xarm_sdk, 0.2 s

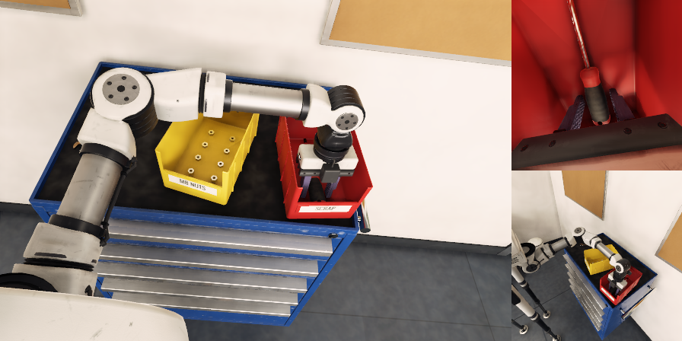R 613 -399 20, -12 -2 -99, 11 -99 0, 47. Camera 178 -222 653, 60 -5 -80, 5 -99 10
arm.set_servo_cartesian([613.2, -398.8, 19.7, 179.8, 6.8, 6.5])
arm.set_gripper_position(360)

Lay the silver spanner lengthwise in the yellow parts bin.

arm.set_servo_cartesian([613.2, -398.8, 23.7, 179.8, 6.7, 6.5])
